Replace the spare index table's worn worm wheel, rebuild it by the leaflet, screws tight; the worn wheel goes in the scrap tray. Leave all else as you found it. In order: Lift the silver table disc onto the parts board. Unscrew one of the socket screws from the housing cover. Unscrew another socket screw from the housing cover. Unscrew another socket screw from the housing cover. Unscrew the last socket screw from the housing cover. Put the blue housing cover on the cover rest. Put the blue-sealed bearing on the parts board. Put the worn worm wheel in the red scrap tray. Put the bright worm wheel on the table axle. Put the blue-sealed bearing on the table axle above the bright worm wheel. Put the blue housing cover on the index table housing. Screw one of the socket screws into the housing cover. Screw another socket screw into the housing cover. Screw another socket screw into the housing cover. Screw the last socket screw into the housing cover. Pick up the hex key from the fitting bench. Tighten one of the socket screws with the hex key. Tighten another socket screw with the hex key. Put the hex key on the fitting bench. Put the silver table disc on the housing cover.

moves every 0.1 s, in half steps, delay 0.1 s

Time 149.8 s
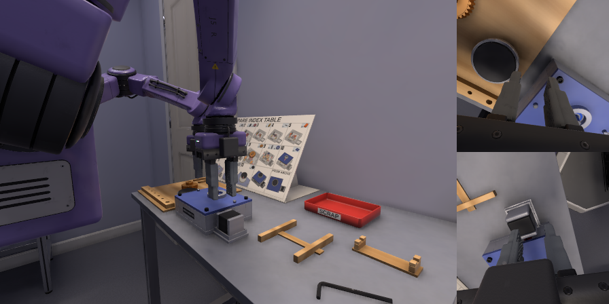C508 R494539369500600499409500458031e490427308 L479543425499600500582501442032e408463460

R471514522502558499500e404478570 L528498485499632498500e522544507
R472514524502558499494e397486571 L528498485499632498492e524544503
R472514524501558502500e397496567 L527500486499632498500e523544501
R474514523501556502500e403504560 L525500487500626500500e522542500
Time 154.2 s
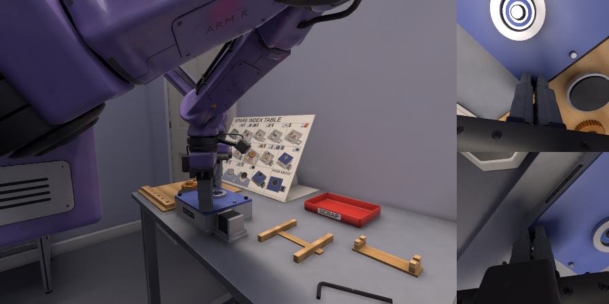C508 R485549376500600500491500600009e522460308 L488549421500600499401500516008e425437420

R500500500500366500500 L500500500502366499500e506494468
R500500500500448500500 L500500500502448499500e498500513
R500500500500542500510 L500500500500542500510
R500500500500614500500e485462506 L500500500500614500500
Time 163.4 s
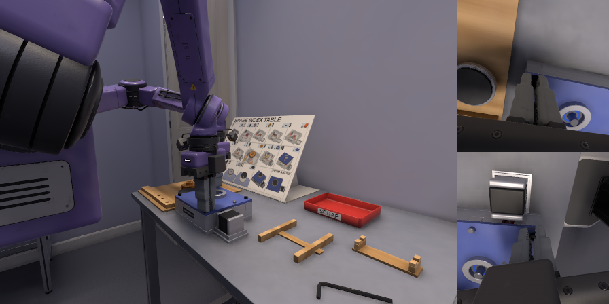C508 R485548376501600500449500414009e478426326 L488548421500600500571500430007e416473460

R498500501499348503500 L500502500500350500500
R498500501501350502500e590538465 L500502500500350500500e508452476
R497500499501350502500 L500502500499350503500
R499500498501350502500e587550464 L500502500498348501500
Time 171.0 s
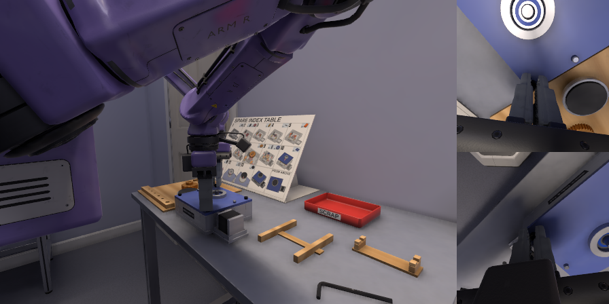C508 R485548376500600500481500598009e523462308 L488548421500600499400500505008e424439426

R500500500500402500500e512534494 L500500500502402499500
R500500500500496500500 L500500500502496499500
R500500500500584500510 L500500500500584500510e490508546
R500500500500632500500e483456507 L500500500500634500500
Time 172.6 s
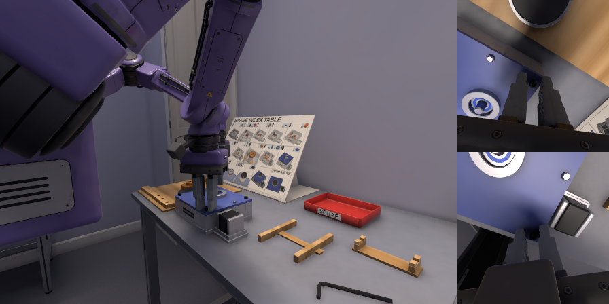C508 R485548376500600500591500458019e507440314 L488548421500600500563500578018e419455450

R500498500500650500500 L500500500500650500500
R500498500500650500500e424456531 L500500500500650500500
R500500500500650500500 L500500500500650500500
R500500500500650500500 L500500500500650500500e493554526
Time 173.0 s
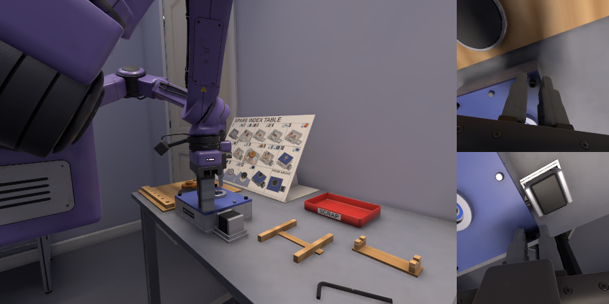C508 R485548376500600499525499403019e495432319 L488548421500600500600500501018e417464456

R500500500500650500500 L500500500499650498500
R500500500502650499500e423478529 L500502500499650498500
R500500500502650499500 L500502500500652500500
R500500500500650500500 L500500500500652500500e498548513
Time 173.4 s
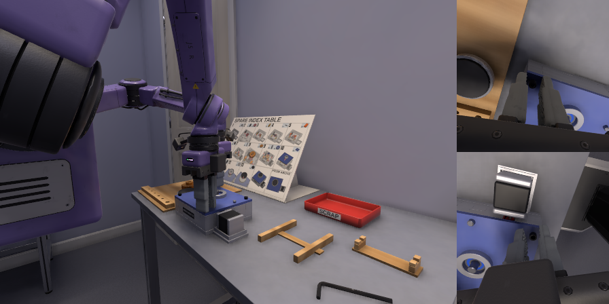C508 R485548376500600500441500420019e481426325 L488548421500600500564500423018e416473460

R502500499500650500500 L500500500500652500500
R501500502500650500500 L500500500500650500500e495550512
R500500500500596500481 L500500500499598498482
R500498500500502500500 L500500500500504500500
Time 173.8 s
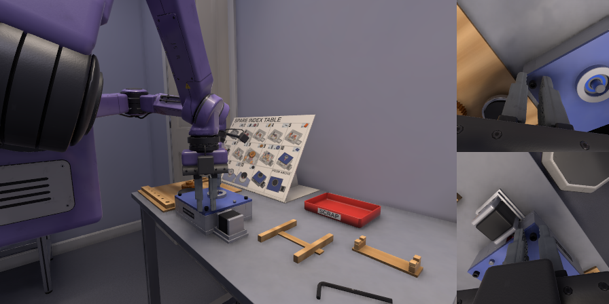C508 R485548376500600500400500495019e468425330 L488548421500600500482500402013e416481462

R500498500500414500500 L500500500500416500500e500472496
R500498500500366500500 L500500500500366500500
R500498500500352500500e575506470 L500500500500350500500e502456490
R500498500500348500500 L500500500500348500500
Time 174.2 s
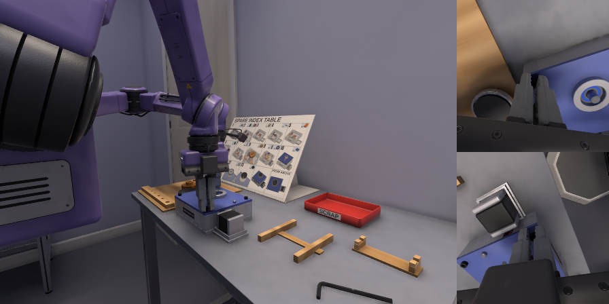C508 R485548376500600500411500454009e470425329 L488548421500600500523500403008e415479461

R500498500501350502500 L500500500501348502500e506458486
R500498500499350503500 L499500498501350502500
R500498500499350503500e587528464 L499500498501350502500
R500498500498350501500 L499500498500350500500
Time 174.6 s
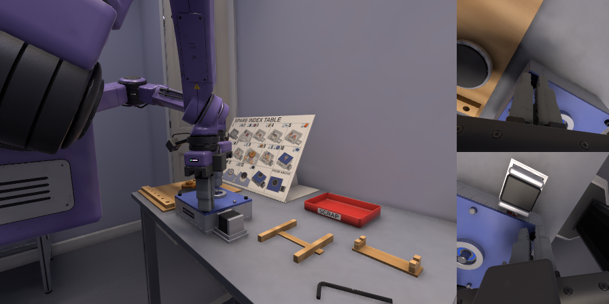C508 R485548376500600500480500402009e483427324 L488548421500600500590500457008e416471459

R500498500501350502500e589542463 L499500498500348500500e507450474
R500498500501350502500 L499500498500348500500
R499498498501350502500e585554465 L499500498500350500500
R499498498500350500500 L499500498498350501500
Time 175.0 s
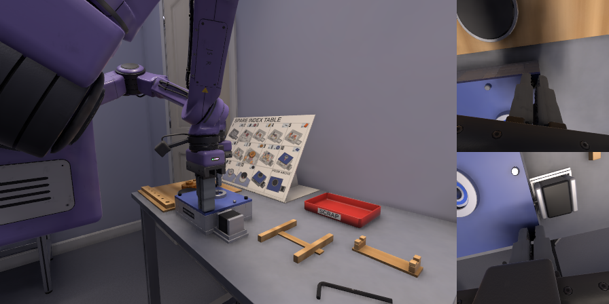C508 R485548376500600500563500423009e498433318 L488548421500600500590500543008e417462455

R499498498500350500500e572562469 L500500500498350501500e510450459
R499500498498350501500 L502500499498348501500
R499500498498350501500e560566473 L502500499501348502500e513454451
R499500498498350501500 L502500499501350502500
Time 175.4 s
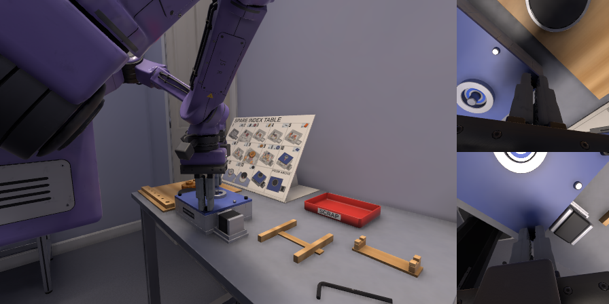C508 R485548376501600500600499500009e510443313 L488548421500600499524501597008e419453448

R500500500501350502500e548562480 L500500500501350502500
R500500500501350502500 L500500500500350500500
R500500500501350502500e538560482 L500500500502350499500e515456434
R500500500500350500500 L500500500502350499500
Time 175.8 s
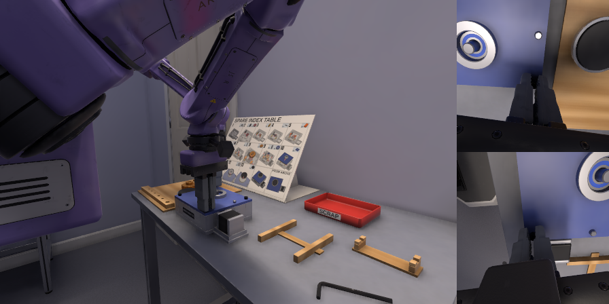C508 R485548376500600500563500577009e518453310 L488548421500600499440500580008e421445438

R500500500500350500500e529558487 L500500500501350502500
R499500498500350500500 L500500500500350500500
R499500498500350500500e523556488 L500500500500350500500e516478426
R500500500500348500500 L500500500500350500500
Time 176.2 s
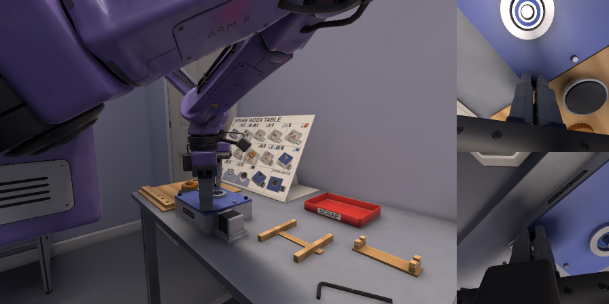C508 R485548376500600500481500598009e523462308 L488548421500600500400500505008e424439426

R500498500500376500500 L500498500500376500500
R500498500500422500500 L500498500500422500500
R500496500 L500496500
hold
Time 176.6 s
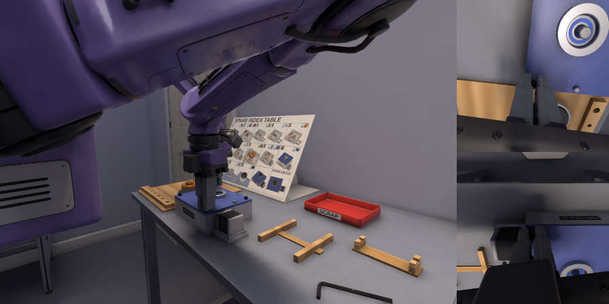C508 R485548376500600500425500566009e526469306 L488548421500600500418500443008e426436415

hold
hold
R500502500 L500502500
R500504500500500500510 L500504500500500500510
hold
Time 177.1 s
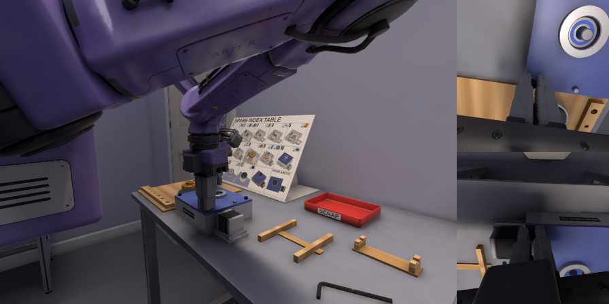C508 R485548376500600500424500564009e526469306 L488547421500600500419500441009e426436414

R500502500
hold
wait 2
R504476500500514500500e499492489 L494476501500514500500
R511458499500532500500 L487456500500534500500
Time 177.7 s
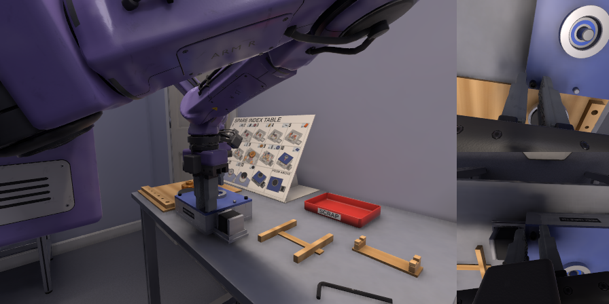C508 R485548376500600500423500564019e526469306 L488548421500600500419500441018e426436414

R518456500500568500500 L482454500500570500500e459480537
R520472499500602500500 L477472499500604500500e462492556
R524488499500626500500 L476490501500626500500e465504572
R528496501500636500500 L474498502500636500500e467512576
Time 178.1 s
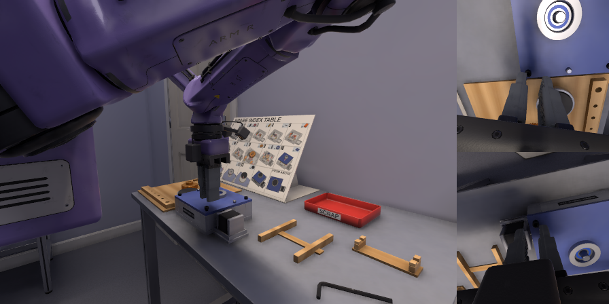C508 R487542375500600500448500585019e524464304 L485541421500600500404500471018e420433419

R530500500499638498500 L473500500500638500500e465518577
R530500500499638498500 L471500497500638500500e466522574
R529500503500636500500 L469502496500638500500e468528573
R530500505500636500500 L470502495500636500500e469530570
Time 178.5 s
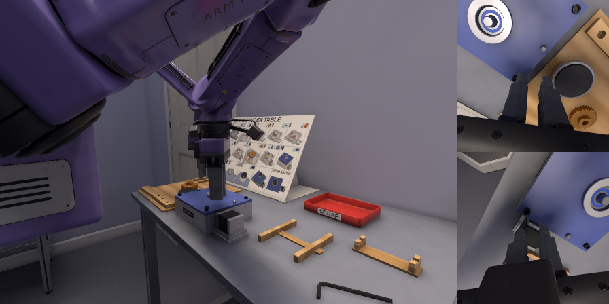C508 R492542375500600500526500597019e521457302 L481541421500600500413500549018e414436432

R529502508500636500500 L472502494500636500500e470536568
R529502508500638500500 L473502491500638500500e472540564
R528500510500638500500 L472502490500638500500e473542561
R527500513500638500500 L473502487500638500500e477544555
